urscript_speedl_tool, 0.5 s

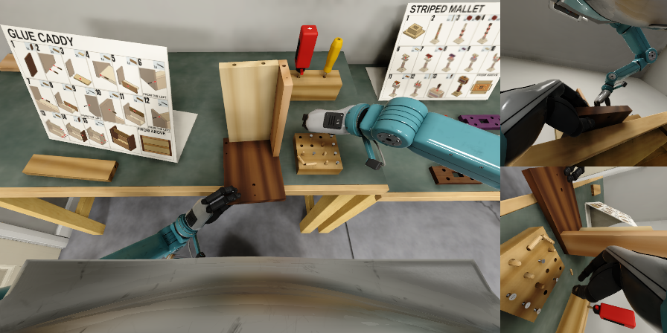R 176 462 377, 11 77 63, -99 0 16, 4, tips 15 33 124, 16 60 125, 6 44 74. L -41 545 200, 85 10 51, -7 99 -9, 11, tips 16 -33 124, 21 -59 125, 4 -60 125. Base. Head 0 62. Camera 1364, 0 88 47, 100 0 0

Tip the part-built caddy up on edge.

speedl(in_tool([0.000, 0.000, 0.000, 0.00, 0.00, 0.00]), a=5) # right
rq_move(244) # right
set_thumb([0.000, 0.000, 0.000]) # right
set_index([0.000, 0.000, 0.000]) # right
set_middle([0.000, 0.000, 0.000]) # right
speedl(in_tool([-0.011, -0.078, -0.003, -0.19, 0.03, -0.37]), a=5) # left
rq_move(255) # left
set_thumb([0.000, 0.000, 0.000]) # left
set_index([0.000, 0.000, 0.000]) # left
set_middle([0.000, 0.000, 0.000]) # left
set_base([0.000, 0.000, 0.000])
set_head([0.00, 0.00])
